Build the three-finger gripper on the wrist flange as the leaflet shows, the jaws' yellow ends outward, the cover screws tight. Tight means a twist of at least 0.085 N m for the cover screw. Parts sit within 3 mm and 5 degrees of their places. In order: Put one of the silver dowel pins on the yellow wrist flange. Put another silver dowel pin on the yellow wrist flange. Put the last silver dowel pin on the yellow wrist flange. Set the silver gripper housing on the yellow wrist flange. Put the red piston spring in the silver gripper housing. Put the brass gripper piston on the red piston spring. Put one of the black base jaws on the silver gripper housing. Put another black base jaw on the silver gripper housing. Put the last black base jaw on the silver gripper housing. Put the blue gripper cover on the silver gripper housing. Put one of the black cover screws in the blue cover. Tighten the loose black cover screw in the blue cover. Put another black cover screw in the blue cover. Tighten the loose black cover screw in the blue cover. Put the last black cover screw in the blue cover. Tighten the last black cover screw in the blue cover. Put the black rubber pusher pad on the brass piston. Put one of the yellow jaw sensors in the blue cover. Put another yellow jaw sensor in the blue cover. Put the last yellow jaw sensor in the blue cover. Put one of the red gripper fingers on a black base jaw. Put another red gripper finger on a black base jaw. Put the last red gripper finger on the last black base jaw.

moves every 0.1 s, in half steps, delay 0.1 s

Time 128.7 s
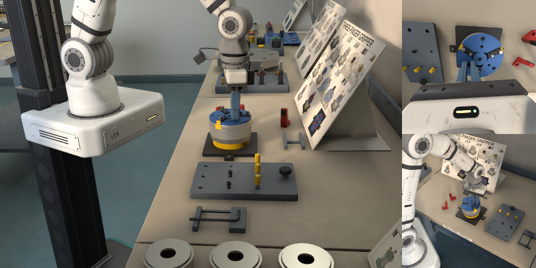C523 R517592503499600500504501600008e458465527

R500498500500514500500
hold
hold
hold
R500500500500484500500
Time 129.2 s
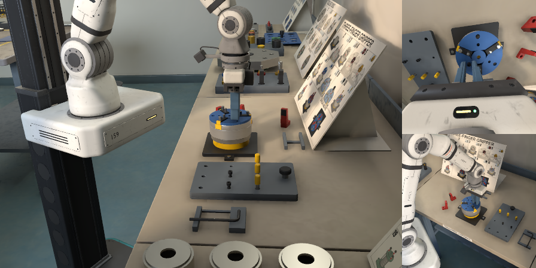C523 R517591503499600500515501599014e458465527

R500500500500464500500
R500500500500434500500
R498500502502408500500
R498500502502396500500
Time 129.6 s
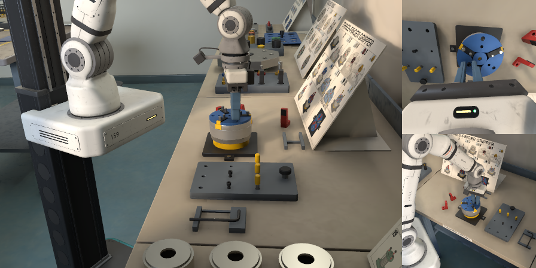C523 R517592503499600499490501599014e458465528

R500500500502392500500
R500500500502392500500
R500500500502392502500
R500500500502392502500
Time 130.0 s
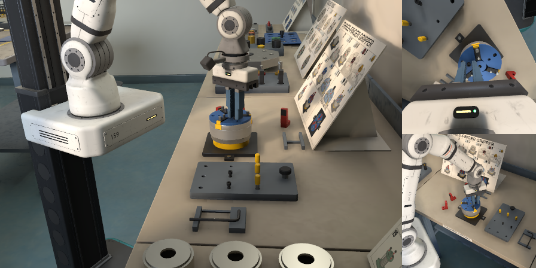C523 R517592503499600500423500564014e458465528

R500500500502392500500
R500500500502392500500
R500498500502392500500
R500498500502392500500
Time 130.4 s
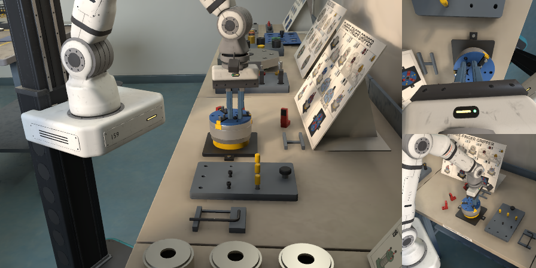C523 R517592503499600500400499501014e458465528

R500500500500392500500
R500500500500392500500
R500500500502392502500
R500500500502392502500
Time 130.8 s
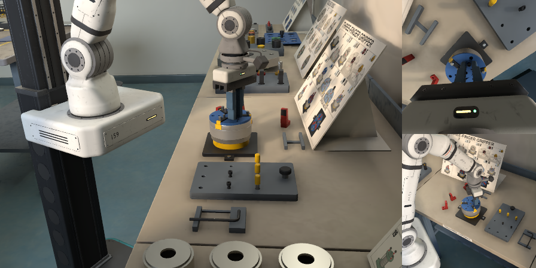C523 R517592503499600499436499423014e458465528

R500500500502392500500
R500500500502392500500
R498498500500392500500
R500500500500392500500
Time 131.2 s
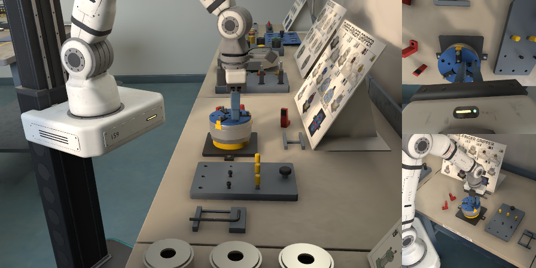C523 R517592503499600500509500400014e458465527

R500500500502392500500
R500500500502392502500
R500500500502392502500
R500500500500392500500
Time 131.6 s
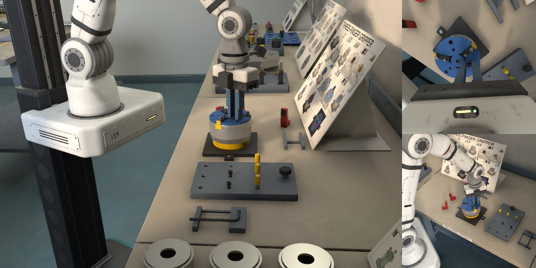C523 R517592503499600500570500428014e458465528

R500500500502392500500
R498498500502392500500
R500498500502392500500
R500500500500392500500
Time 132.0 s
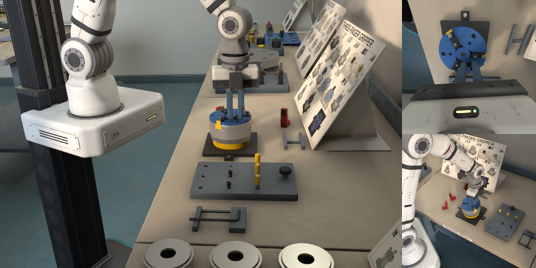C523 R517592503499600500600501499014e458465528

R500500500500396500500
R500500500502412500500
R500498500502434500500
R500500500500464500500
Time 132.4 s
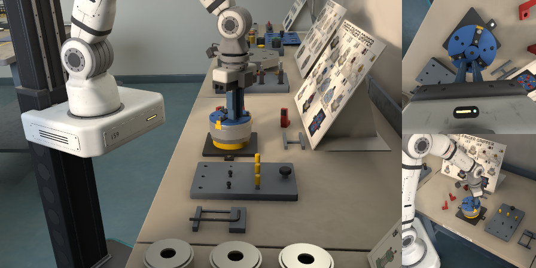C523 R517592503499600499569501573014e458465528

R500500500500486500500
hold
R500500500500500500486
hold
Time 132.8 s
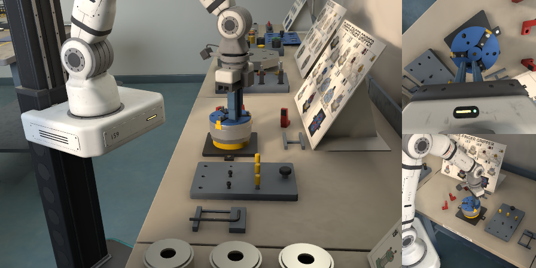C523 R517592503499600499556501583014e458465528

hold
hold
hold
hold
R500500500500524500500
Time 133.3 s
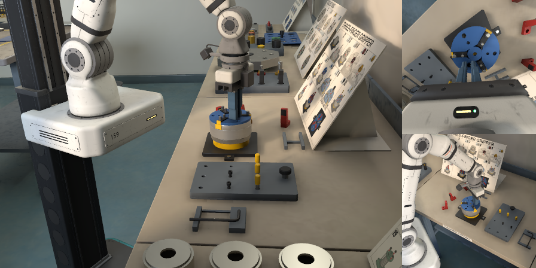C523 R517592503499600499556501583009e458465528

R500500500500550500500
R500500500500574500500
R500500500498590500500
R500500500498600500500
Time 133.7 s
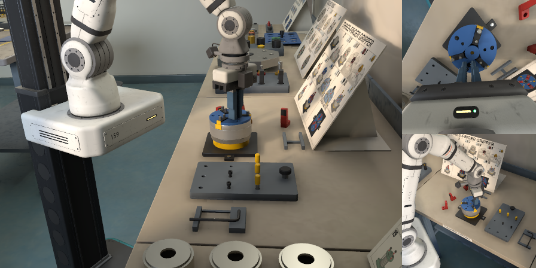C523 R517592503499600500574501568009e458465527

R500500500498602500500
R500500500498602500500
R500500500498602500500
R500500500498602500500
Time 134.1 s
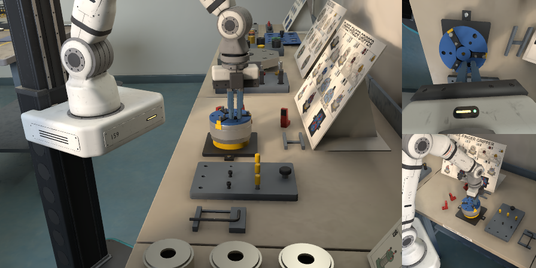C523 R517592503499600499600501502009e458465528

R500500500498602500500
R500500500498602498500
R500500500498602498500
R500500500500602500500
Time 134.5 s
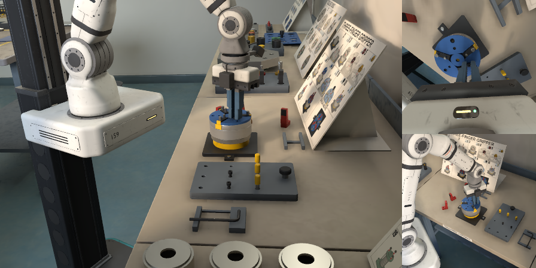C523 R517592503499600499569500428009e458465528

R498498500500602500500
R498498500498602500500
R498498500498602500500
R500498500498602500500
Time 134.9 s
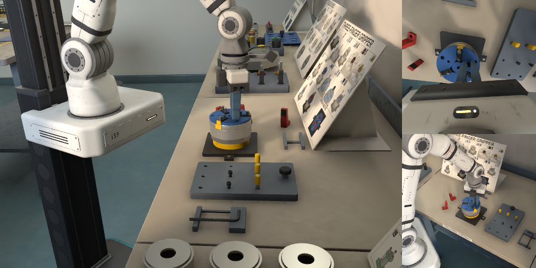C523 R517592503499600499502499400009e458465528

R500498500498600500500
R500498500498582500500
R500498500498564498500
R500498500498554498500
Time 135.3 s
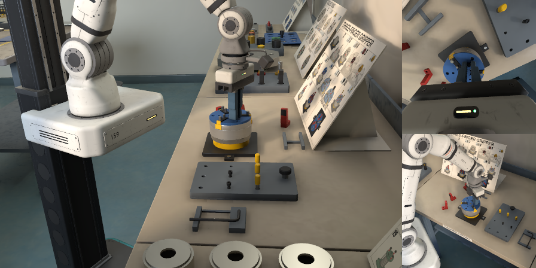C523 R517592503498600500438499421009e458465527

R500498500500552500500
R500500500500552500500
R500500500498554500500
R498500500498552500500
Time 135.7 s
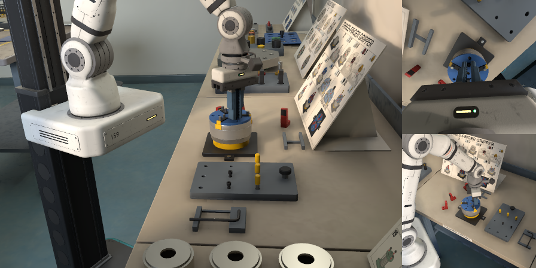C523 R517592503499600500415499447009e458465527

R500500500500552500500
R500500500500552500500
R500500500500552500500
R500500500498552500500
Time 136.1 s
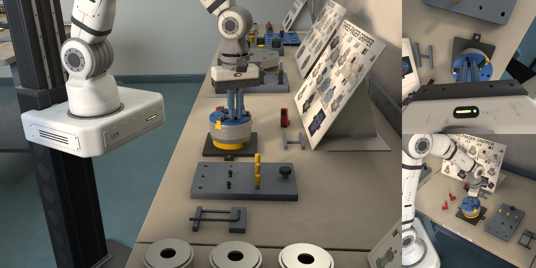C523 R517592503499600500401499487008e458465527

R500500500498554500500
R500500500500554500500
R500500500500554498500
R500500500498552500500
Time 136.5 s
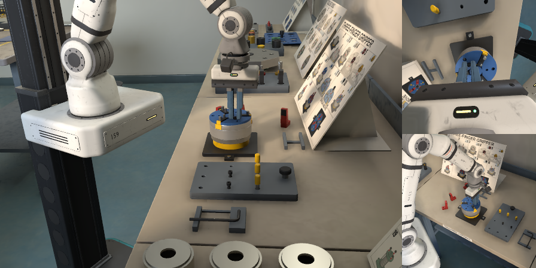C523 R517592503499600500403499525008e458465527

R500500500498552500500
R500500500500552500500
R500500500500554498500
R500500500500554500500
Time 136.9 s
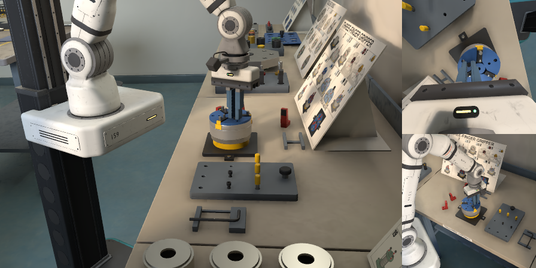C523 R517592503499600499417499555009e458465527

R500500500500552500500
R500500500498552500500
R500500500498548500500
R500500500500530500500
